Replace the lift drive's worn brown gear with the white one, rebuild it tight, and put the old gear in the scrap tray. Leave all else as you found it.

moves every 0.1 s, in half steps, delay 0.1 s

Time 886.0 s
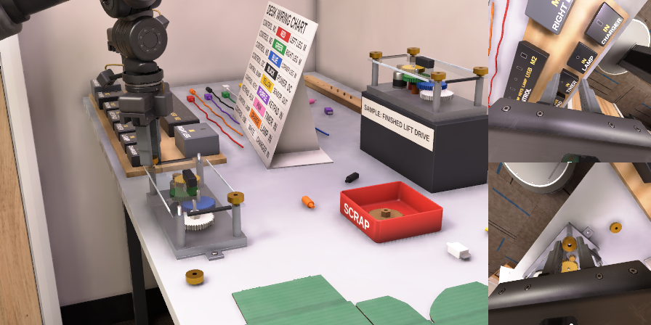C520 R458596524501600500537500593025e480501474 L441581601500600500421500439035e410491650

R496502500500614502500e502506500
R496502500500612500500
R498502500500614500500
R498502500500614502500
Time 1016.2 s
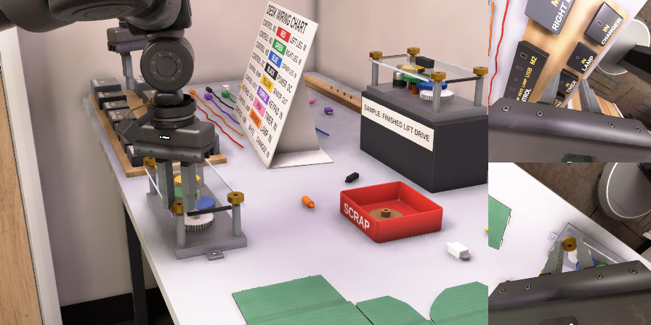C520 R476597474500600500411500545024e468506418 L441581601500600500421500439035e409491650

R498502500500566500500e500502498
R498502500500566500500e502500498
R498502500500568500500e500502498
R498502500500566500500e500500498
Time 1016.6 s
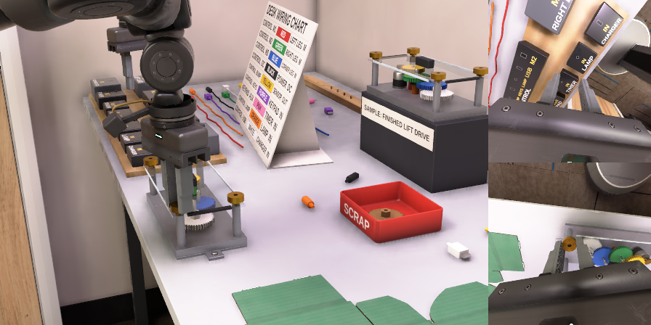C520 R476597474500600500446500584024e468506418 L441581601500600500421500439035e409491650

R496500500500566500500e500502498
R496500500500566500500e502500498
R496500500500568502500
R498500500500566502500
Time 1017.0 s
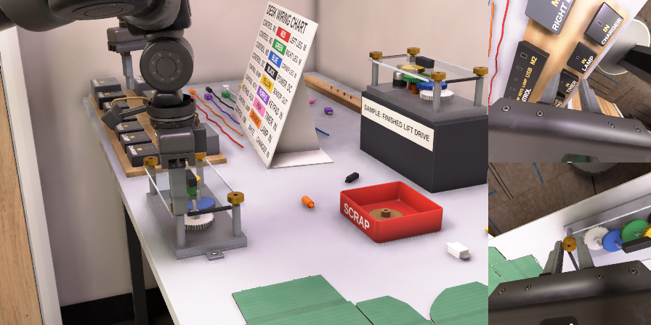C520 R476597474501600500485500599024e468506418 L441581601500600500421500439035e409491650

R498500500500566500500
R496500500500568500500
R496500500500568500500e498496498
R496500500502566500500e498494500
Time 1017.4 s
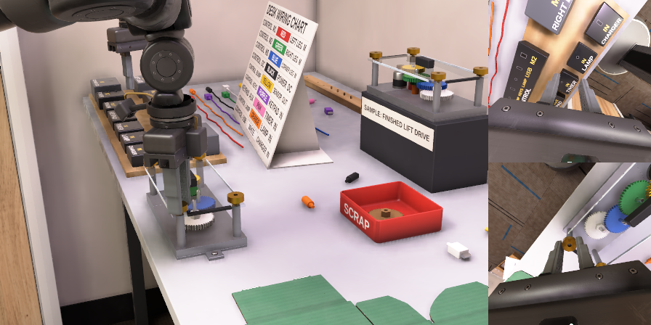C520 R476597474500600499532500595024e469506418 L441581601500600500421500439035e409491650

R496500500502564500500e498498498
R498498500500484500500
hold
hold
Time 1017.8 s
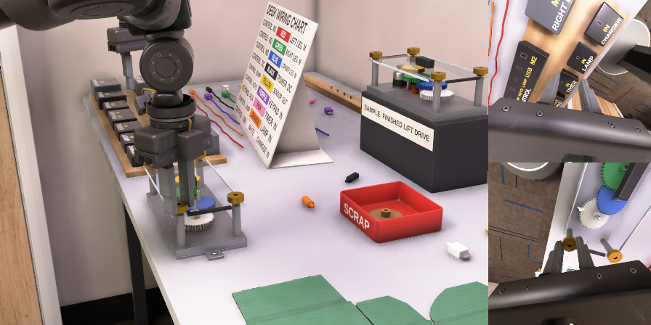C520 R476597474501600500557500582024e468506418 L441581601500600500421500439035e410491650

hold
hold
R498498500500504500500
R498498500500510500500
R498498500500514500500
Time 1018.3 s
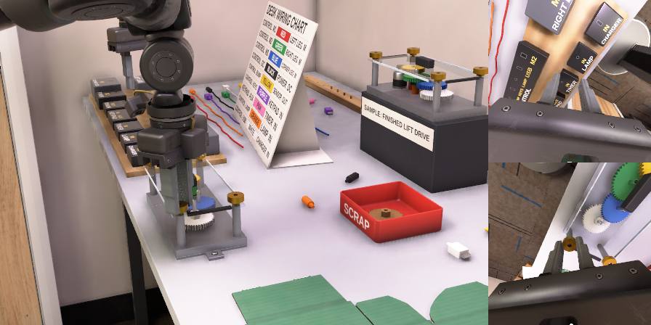C520 R476597474500600500548500588023e468506418 L441581601500600500421500439035e409491650

R498498500500516500500
R498498500500516500500
R498498500500516500500
R498498500500516500500
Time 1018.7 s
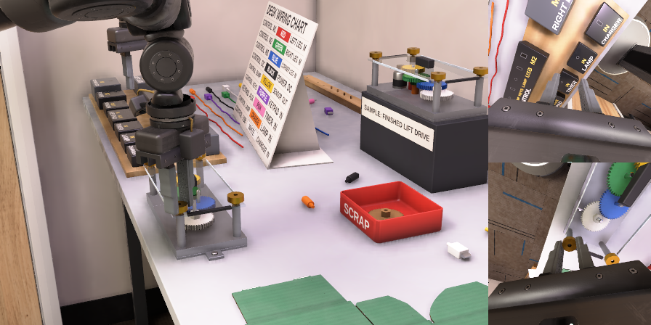C520 R476597474501600500556500583023e469506418 L441581601500600500421500439035e409491650

R498498500500516500500
R498498500500514500500
R498498500500510500500
R498498500500508500500
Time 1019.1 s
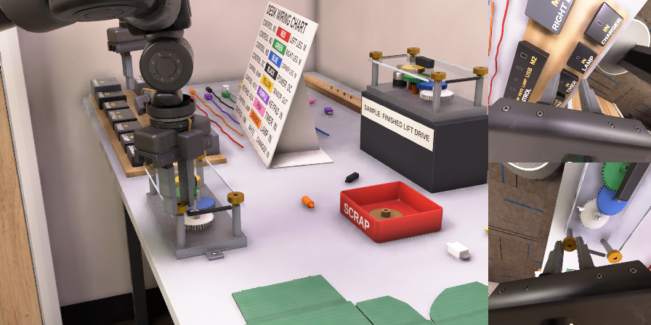C520 R476597474500600499563500577024e469506418 L441581601500600500421500439035e409491650

R498498500500508500500
R498498500500508500500
hold
R498500500500506500500
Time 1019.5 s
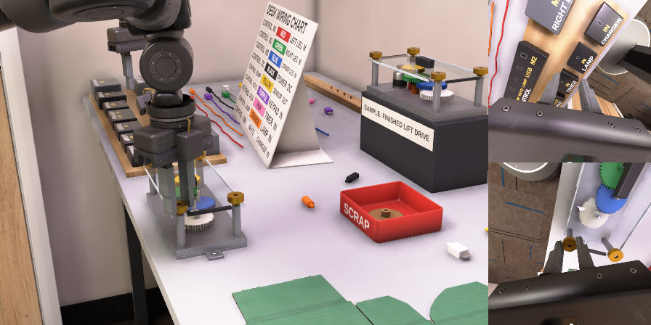C520 R476597474501600499566500575024e469506418 L441581601500600500421500439035e409491650

hold
hold
hold
hold
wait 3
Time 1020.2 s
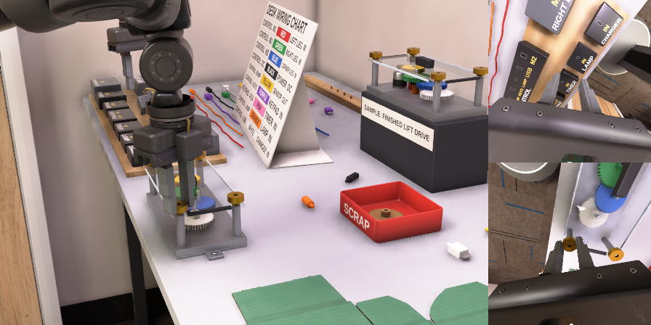C520 R476597474501600499568500574024e469506418 L441581601500600500421500439035e409491650

hold
R498498500500502500517
hold
hold
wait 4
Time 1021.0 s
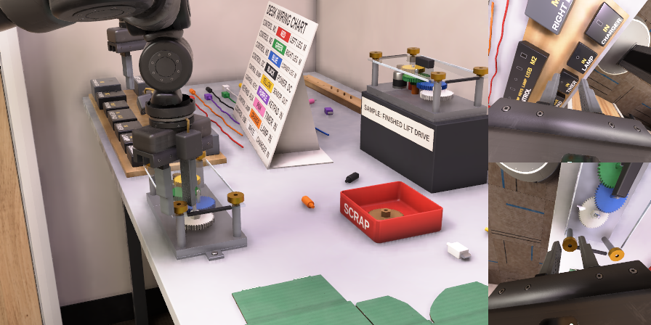C520 R476597474501600499568500573039e469506418 L441581601500600500421500439035e409491650

hold
R500494500
R500480500500500502500
R500458500
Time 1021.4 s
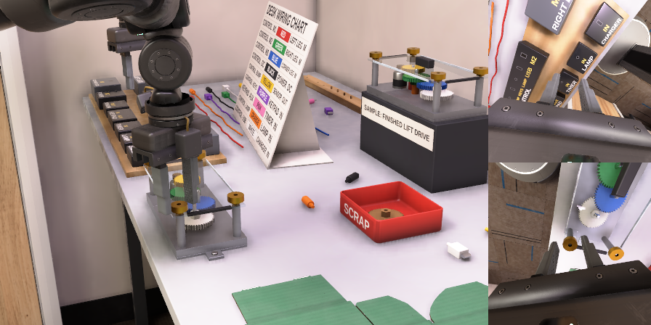C520 R476596474501600499568500573041e468506418 L441581601500600500421500439035e409491650

R498440502e480456496
R493432509500494500540e478444504
R484436521500486500540e485446515
R477442534500480500540e490444527
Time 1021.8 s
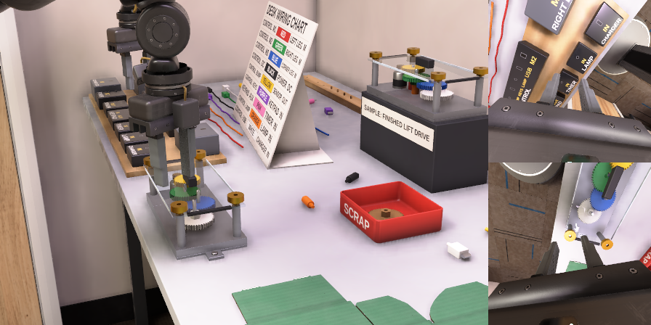C520 R475584475500600500566500575045e465498417 L441581601500600500421500439035e409491650

R471446540500474502540e489436537
R469450543500472502540e487440537
R465450545500472500529
R465450545500472500500
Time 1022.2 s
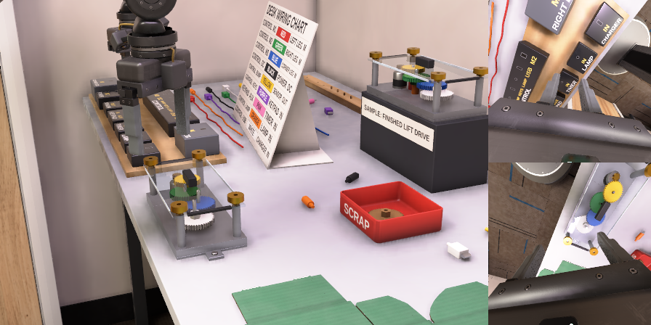C520 R469573483500600500551500586102e463486424 L441581601500600500421500439035e409491650

R465448545500472502500
R471454540500474502500
R478464532500480500500
R487478519500488500500
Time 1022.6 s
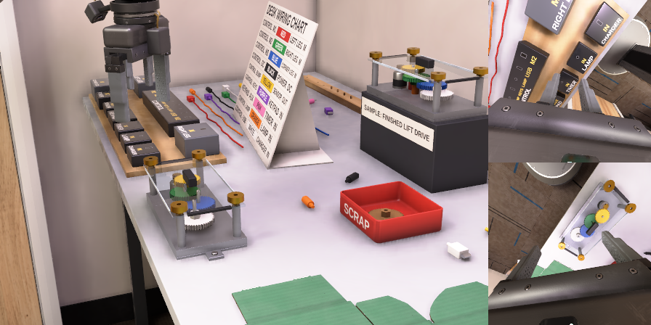C520 R463563492500600499534500594110e460477431 L441581601500600500421500439035e409491650

hold
hold
R500500500
hold
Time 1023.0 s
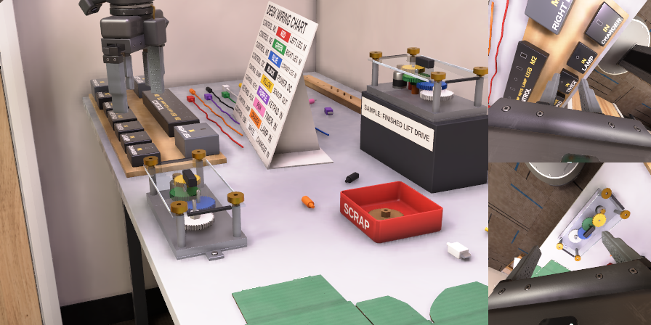C520 R462561493500600499531501595110e460475433 L441581601500600500421500439035e409491650

hold
hold
hold
R500502500
hold
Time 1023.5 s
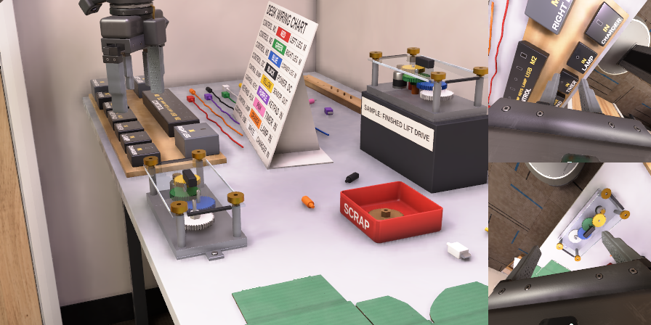C520 R462561493500600499531500595110e460475433 L441581601500600500421500439035e409491650

hold
hold
hold
hold
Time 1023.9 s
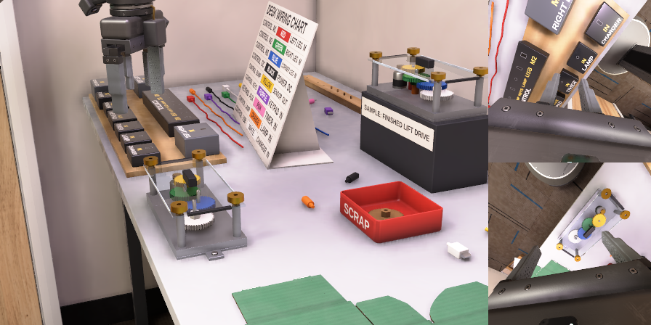C520 R462561493500600499531501595110e460475433 L441581601500600500421500439035e409491650

hold
hold
hold
hold
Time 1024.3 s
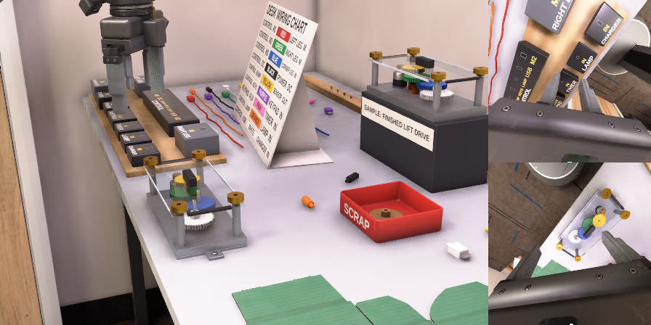C520 R462561493500600499531501595110e460475433 L441581601500600500421500439035e409491650

done
